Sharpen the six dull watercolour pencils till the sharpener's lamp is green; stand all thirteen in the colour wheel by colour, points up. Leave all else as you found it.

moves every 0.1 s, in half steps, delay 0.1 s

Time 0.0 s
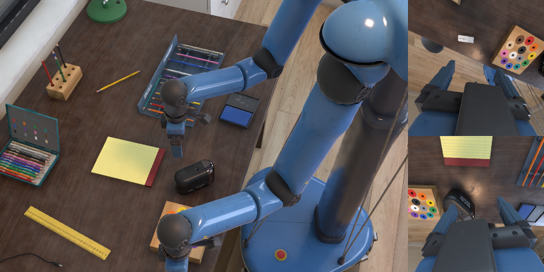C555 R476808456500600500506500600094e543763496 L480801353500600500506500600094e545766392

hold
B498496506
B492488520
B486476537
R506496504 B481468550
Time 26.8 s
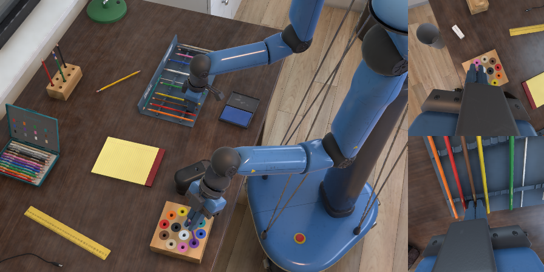C555 R483839514483598506532500595006e569770529 L485802382459584465435500576006e584770422

hold
L504518500
L504508500
L504494500
L504478500
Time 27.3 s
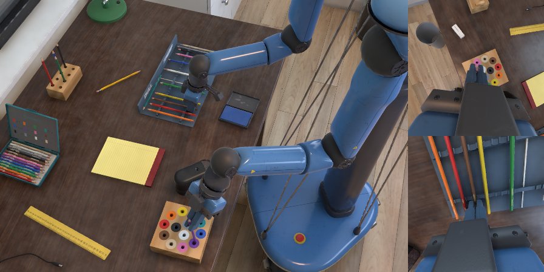C555 R483839514483598506533499594006e569770529 L485802383461586467435500576006e584770421

L500466500500500500500
L501470502496500501500
L501490502494500507500
L503510501493500509500
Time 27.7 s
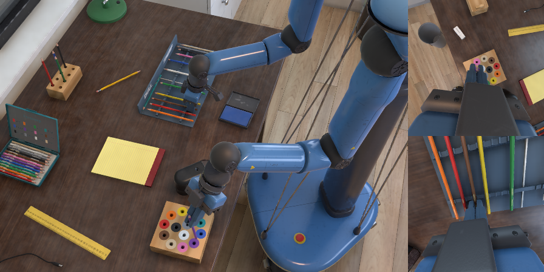C555 R483839514483598506532500595006e569770529 L486797383459585465435500576006e584770421

L503516501493500509500
L501512502494500507500
hold
L500502500499502503500
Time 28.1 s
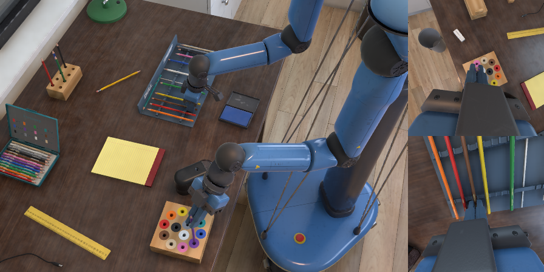C555 R483839513483598506533499595006e569770529 L486799383456581462435500576006e588770423

hold
L500500500500500500500
L500500500
hold
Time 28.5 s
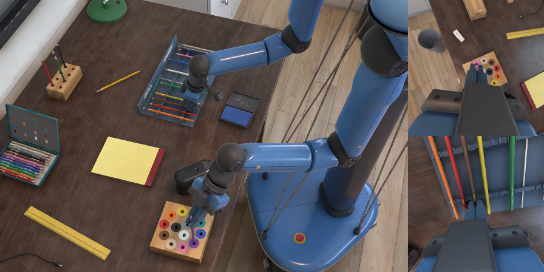C555 R483839513483598506533499595006e569770529 L486799383455581462436500577006e588770423

L500502500
L502506499
L502512499
L501518502
L501522502
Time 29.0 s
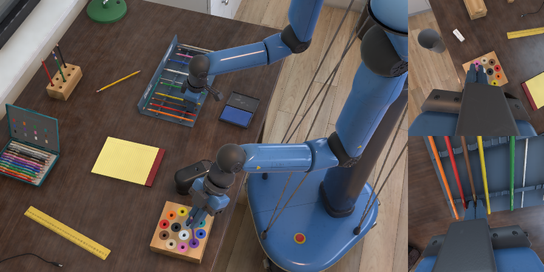C555 R483839513483598506533499595006e569770529 L486801383455581462436500577006e589770423

L500528500
L500536500
L500532500
L500522500
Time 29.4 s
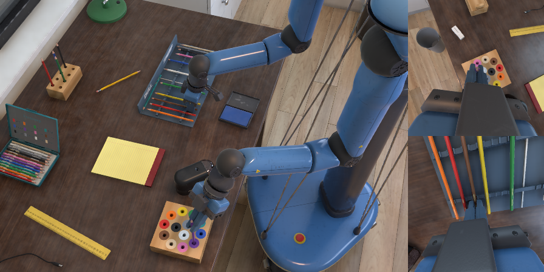C555 R483839513483598506533499595006e569770529 L486809383455581462436500577006e590770423

L500512500
hold
hold
L500502500500500500514
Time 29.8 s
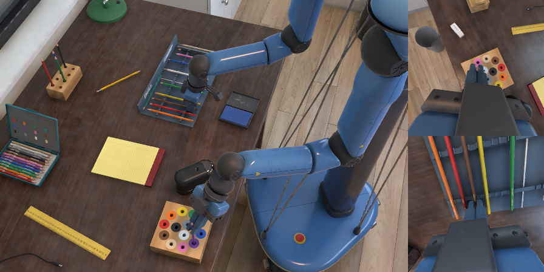C555 R483839513483598506533500595006e569770529 L486810383455581462436500577006e590770423

L500502500500500500509
hold
hold
hold
hold
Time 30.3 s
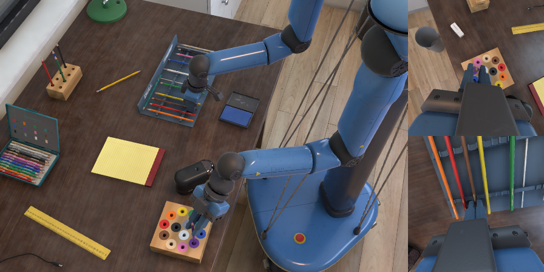C555 R483839513483598506533499595006e569770529 L486810383455581462436500577015e590770423

R499492498 L503492501
R499478498 L508482505
R498456494498500501500 L517466517500502500500
R495430491494504502500 L526450529499508498500
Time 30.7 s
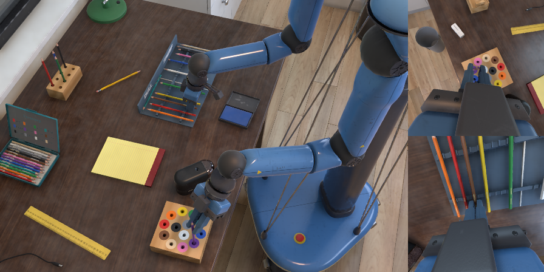C555 R482834513483598506532500595006e570770529 L488806385455581462436500577015e592770424

R483416472484512502500 L521446539496524500517
R468416442467522504500 L506454545489544500500
R459418419453528505500 L495464544485558499500
R464422409447530500500 L486470543481562501500
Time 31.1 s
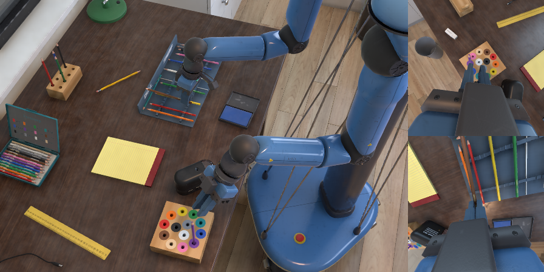C555 R476816501479597486546522586006e565770528 L490796394445579471462507592023e598770425

R470422402445528495500 L484476538477560502500
R478420399443526489500 L483480534475560503500
R489420400443522483500 L484482532474558503500
R500420402443520478500 L483484528472558504500
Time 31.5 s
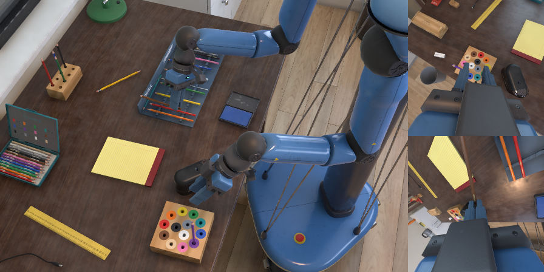C555 R471798480480585452564549560006e558769526 L487791402434573485505525597032e601770425

R509424403443516472500 L480486527470558505500
R517428406443512466500 L478488527470556505500
R524432410446508458500 L478490527468554505500
R534434413449504453500 L479490529467554508500
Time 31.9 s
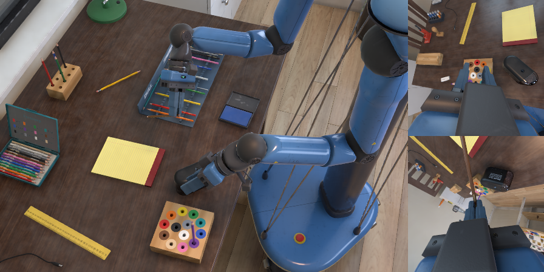C555 R475782459493562422581549532006e553768524 L482789408427569498542547578032e600770425

R540444419451502448500 L478490532467554510500
R541456427456500444500 L476490534468554512500
R541474438462500444500 L479490535471552513500
R540494451468500448500 L483492534474546512500
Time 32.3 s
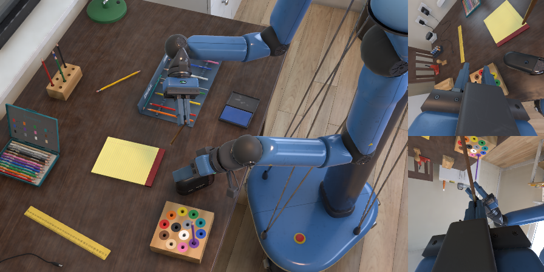C555 R484772443512533406596521519006e552767523 L477787416424564513562566542032e597770425

R532508467478500459500 L487494528482534509500
R525512480488500473500 L492494520490522508500
R514508491493500486500 L498496511493512505500
R505504496498500494500 L500498504
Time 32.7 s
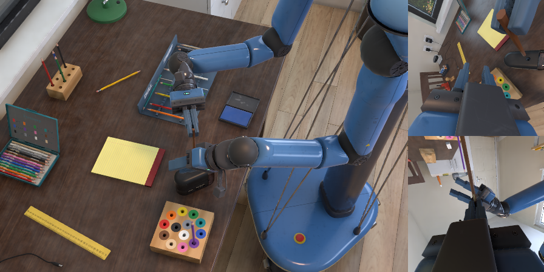C555 R489774438517518403598501518006e554768522 L475786420424561521565573523032e596770424

hold
R500500500
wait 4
R503498501
hold
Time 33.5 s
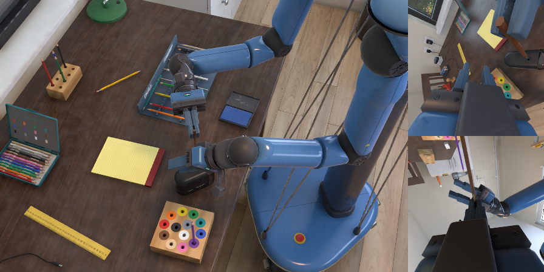C555 R489774437518518403598500518006e554768522 L475786420424561521565573523032e595770424

R503500501
hold
hold
R500510500
R499524503
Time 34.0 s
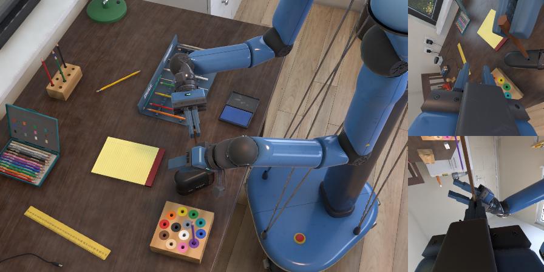C555 R489775438518518403598500518006e554768523 L475786420424561521565573523032e595770424

R497532503
R497538503
R499540503
R501540502
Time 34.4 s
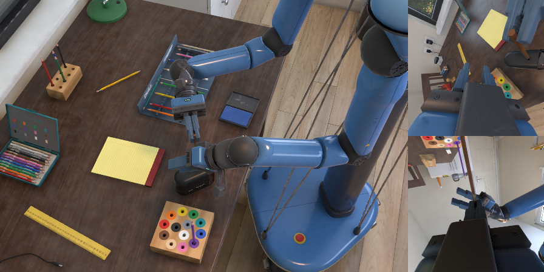C555 R489783438518518403598500518006e554768523 L475786420424561521565573523032e595770424

R500538500
R500534500
R501526502
R501516502
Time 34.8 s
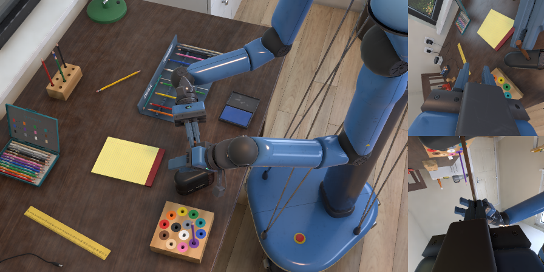C555 R489790438518518403598500518006e553767522 L475786420424561521565573523032e595770424

R501508502
hold
hold
hold
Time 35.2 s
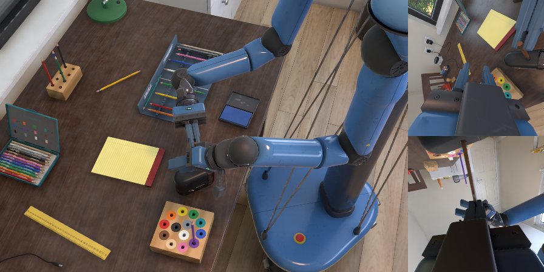C555 R489791438518517403598500518006e553767522 L475786420424561521565573523032e595770424

hold
hold
hold
hold
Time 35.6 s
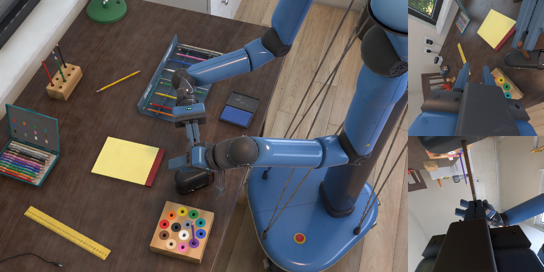C555 R489791438518517403598500518006e553767522 L475786420424561521565573523032e595770424

hold
hold
hold
hold
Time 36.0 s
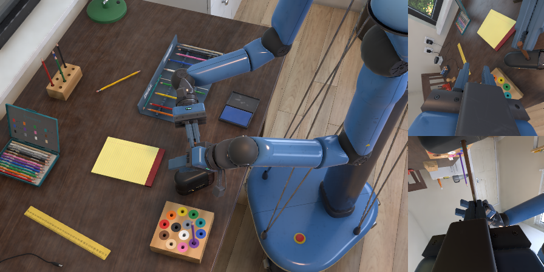C555 R489791438518517403598500518006e553767522 L475786420424561521565573523032e595770424

hold
hold
hold
hold
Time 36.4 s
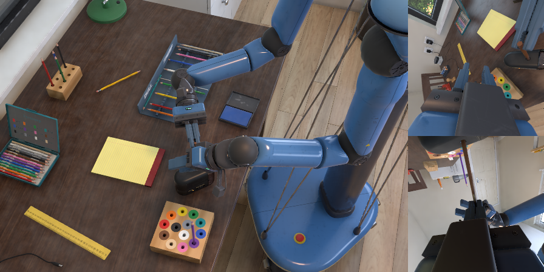C555 R489791438518517403598500518006e553767522 L475786420424561521565573523032e595770424

hold
hold
hold
hold
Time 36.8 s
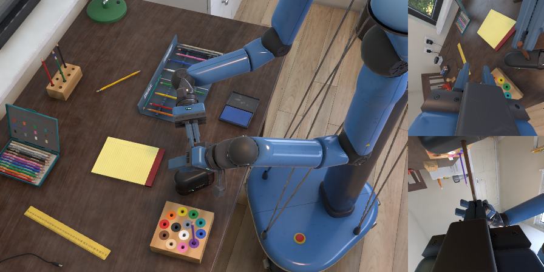C555 R489791438518517403598500518006e553767522 L475786420424561521565573523032e595770424

hold
R500490500 L498500501504500499500
R500476500 L495504504507498495500
R502456499 L491506510511496490500
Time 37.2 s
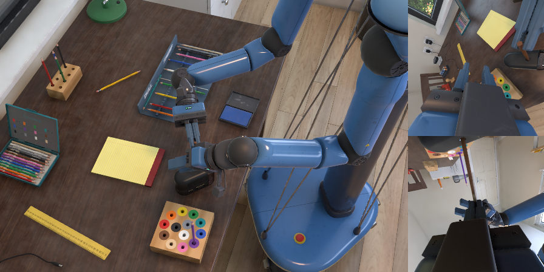C555 R489789438517518403598500518006e553768522 L475786420424562522565571525032e594770424

R503442501499500503500 L487510516517494483500
R500436504497496516500 L482512520523492476500
R498442505497492531500 L479514525528490473500
R495462508496486548500 L478514527531486467500
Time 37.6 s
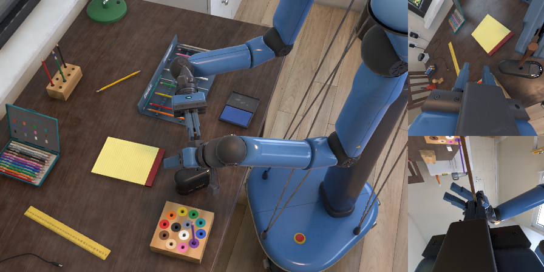C555 R489776439518519404597513520006e554768523 L471789425434569528574554540032e585770422

R493484511497482561500 L478514527532484465500
R495498515496482565500 L478512527532484465500
R495508521496482565500 L481508528530484466500
R495518527498482565500 L483506528527482464500
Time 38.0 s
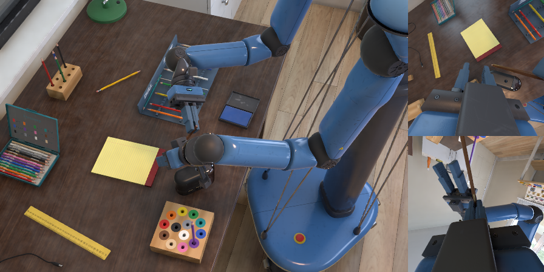C555 R488775442520526406577556532006e552767523 L466791431449577539578522559032e572768420

R495526532498482565500 L484504527527482464500
R495534538500480564500 L486502526527482462500
R496542542502480563500 L486502526527482462500
R495550544502480563500 L488502526526480461500
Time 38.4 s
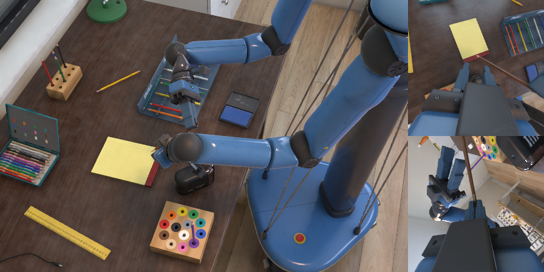C555 R487782451518536408536584540006e553768525 L463792437466580549570487570032e559764419

R494554547504478563500 L489500523523480459500
R495554551506478562500 L491496522522480460500
R494554553508478561500 L494496524522480460500
R491554550510476560500 L494494524522482460500
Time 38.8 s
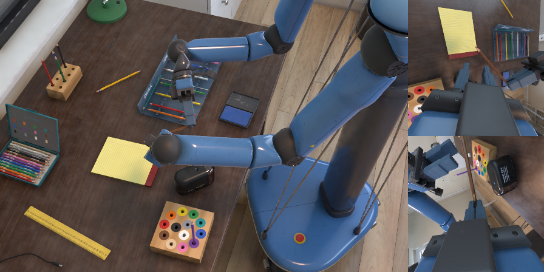C555 R485794462513547413487588545006e556768527 L461792443483579559549455575032e549759418

R489552547511474560500 L493492522519482459500
R487546545512472562500 L494494519518480457500
R486540542513470559500 L496496518516480458500
R483534536513472553500 L499494520516482458500
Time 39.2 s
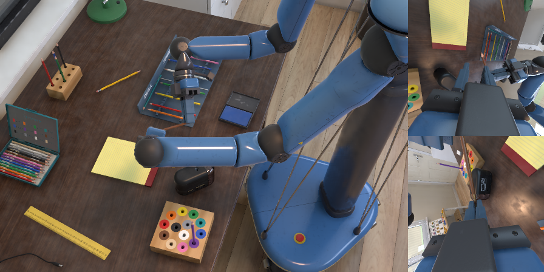C555 R482805472507559419441567544006e558769528 L459791447498573568519433572032e540753417

R483526530512476545500 L502494523514484458500
R487516522509484531500 L503500526512484464500
R492508512506490517500 L505506530510486469500
R498502505503494508500 L506516534506492481500
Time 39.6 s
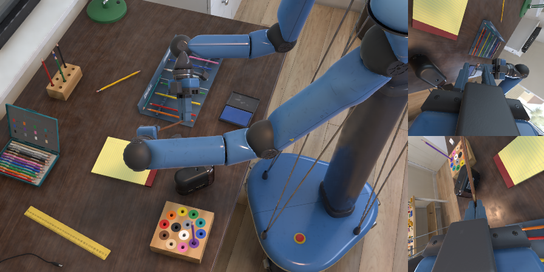C555 R479809477502566425420547538006e558769528 L460791454510564576489425565032e534748417

L506522534
R500500500 L505520526502500499500
L504512516
L502506506500500500500
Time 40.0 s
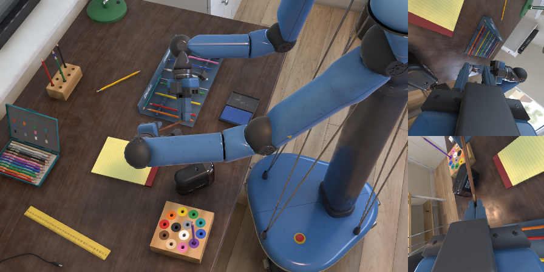C555 R479809477503566425420547538006e557769528 L461795459511564576487425564032e534748419

hold
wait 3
L500498500500500500468
hold
hold
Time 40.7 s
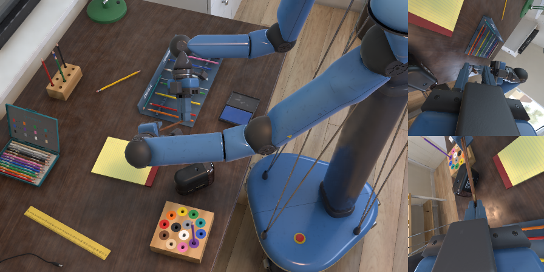C555 R479809477503566425420547538006e557769528 L461795459511564576487425565032e534748419

hold
hold
hold
hold
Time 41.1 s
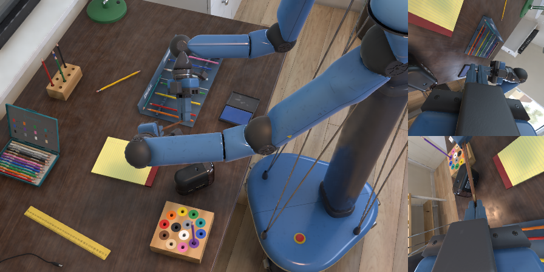C555 R479809477502565424420547538006e557769528 L461795459511564576487425564006e534748419

hold
R500498500501500502514
R500498500501500502511
R502498499500500500500
hold
R500496506 L498498494498500501500
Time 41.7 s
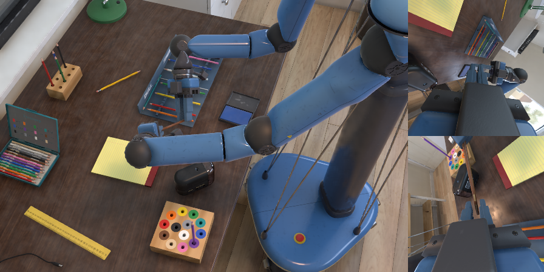C555 R479809477502566425420546538017e558769528 L461795459511564576487425565006e534748419

R500488517 L491494486496498501500
R499490526505510496500 L486494473488492502500
R498502530517524489500 L487498458476484505500
R499516532526538484500 L490496444467474510500
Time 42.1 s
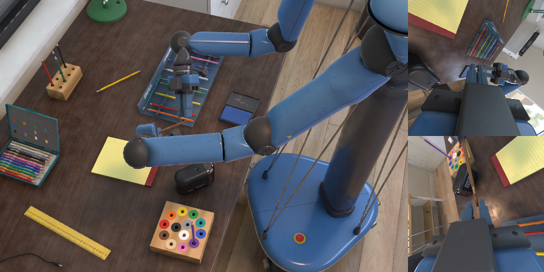C555 R479808481500568427423547544017e560769529 L458794454507569572485429569006e535749419

R497524533530550483500 L494488432461462515500
R495526534532556482500 L492476426456458518500
R495528534532556482500 L488458428454458521500
R495534538532556482500 L493454430455458523500
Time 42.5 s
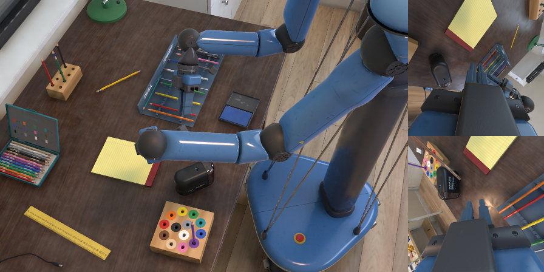C555 R478813489486584447454541578017e566770529 L456791439480587546471450582006e547758420

R496536542532558484500 L502460431453458522500
R501538542533558486500 L518474427451460518500
R504540545533558486500 L536494425449462512500
R508538546532554488500 L551514430451466505500
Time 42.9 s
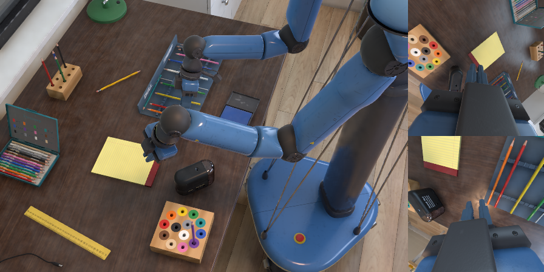C555 R478821498480595477497523597017e567770528 L458783423458591504451474583006e558763423

R511532543530546493500 L558526442457474499500
R512524534524536495500 L550528456467482497500
R508516523516524496500 L535522472479490495500
R503508514508512499500 L520512486488494496500
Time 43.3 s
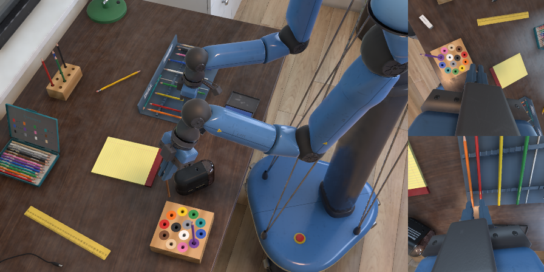C555 R480828506482598503529503596017e567770528 L469788411460587471437496577006e567767425

R501502504504504500500 L507506495
L502502499
R500498500
hold
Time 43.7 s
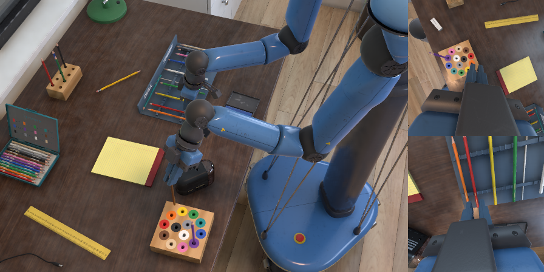C555 R481828507483598506533500595017e567770528 L471789410462586467435500576006e568767425

hold
hold
R500512500 L496502489
R500526500499500498500 L488502473
R503538501 L479504450
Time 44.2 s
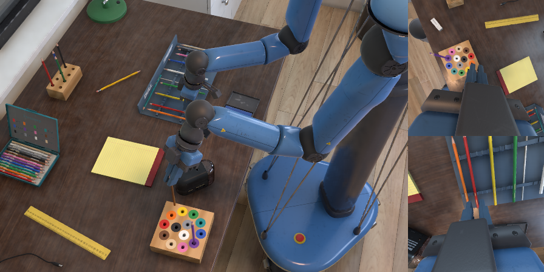C555 R481830507483598506533500595017e567770528 L470790408462586467435500576006e567767424

R503542501 L475506432
R504536499 L475506426
R501524497 L476504430
R500512500 L485508452
